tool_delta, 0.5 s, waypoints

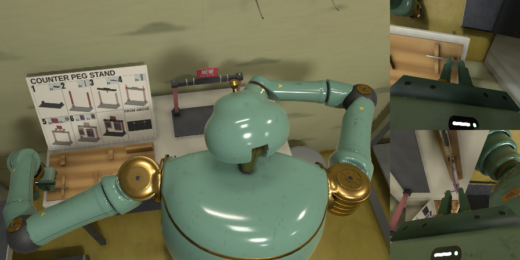R 122 1058 616, -32 93 -18, 46 -1 -89, 18. L -528 1194 471, -1 100 0, -100 -1 -5, 16. Base. Camera 1232, 0 86 51, 100 0 0

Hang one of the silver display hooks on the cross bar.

R500500500 L499499485500500500484 B500500500
